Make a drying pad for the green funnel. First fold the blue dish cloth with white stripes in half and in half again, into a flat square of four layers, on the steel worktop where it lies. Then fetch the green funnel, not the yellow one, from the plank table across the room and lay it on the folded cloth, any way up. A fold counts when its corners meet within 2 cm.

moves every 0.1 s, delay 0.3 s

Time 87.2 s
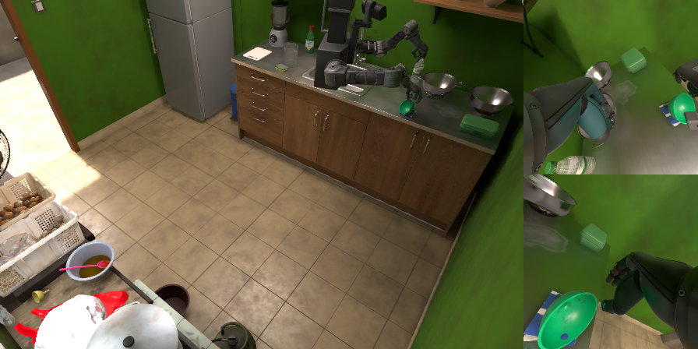C543 R745806739514597481571477433035t515522624i524572625m507572625r490540566e677737689 L758764795500600500412500547000t521456580i518455624m507457574r490460566e718777871

R495476464e477487474
R495480469e479488479
R496483474
R496487479
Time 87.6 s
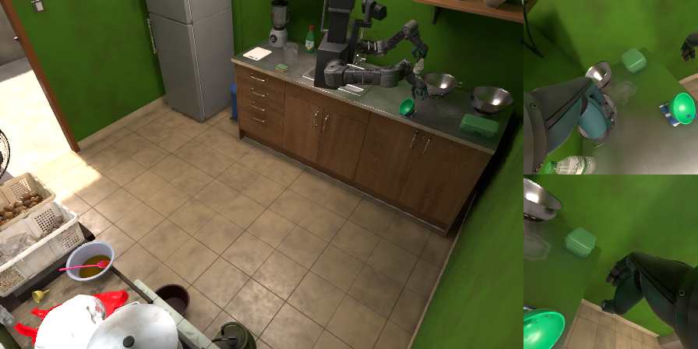C543 R745794726514597482571477433035t515522624i524572625m507572625r490540566e668731678 L758764795500600500412500547000t521456580i518455624m507457574r490460566e718777871

R497490483
R498493489
hold
R500499499
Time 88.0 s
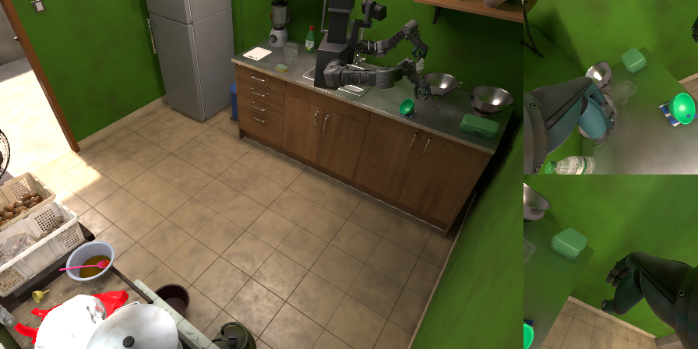C543 R743786714514597482571478433035t515522624i524572625m507572625r490540566e661728670 L758764795500600500412500547000t521456580i518455624m507457574r490460566e718777871

hold
hold
hold
hold
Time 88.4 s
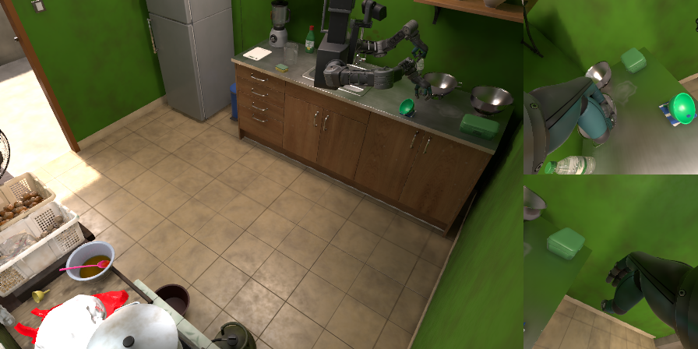C543 R742784711513597482571478433035t515522624i524572625m507572625r490540566e658727668 L758764795500600500412500547000t521456580i518455624m507457574r490460566e718777871

hold
hold
hold
hold
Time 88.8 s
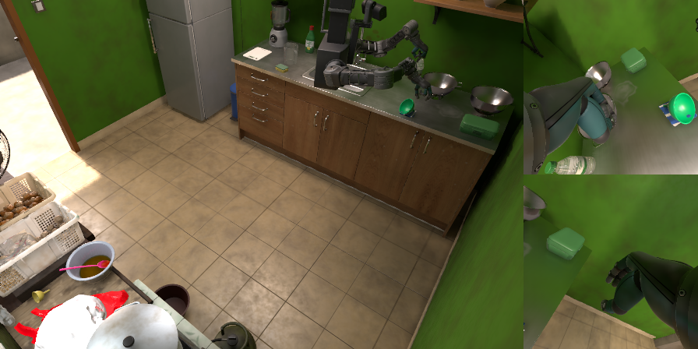C543 R742784711513597482571478433035t515522624i524572625m507572625r490540566e658727668 L758764795500600500412500547000t521456580i518455624m507457574r490460566e718777871

hold
hold
hold
hold
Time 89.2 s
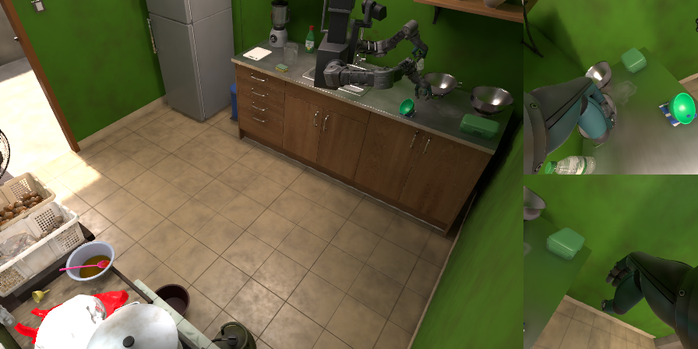C543 R742784711513597482571478433035t515522624i524572625m507572625r490540566e658727668 L758764795500600500412500547000t521456580i518455624m507457574r490460566e719777871

done
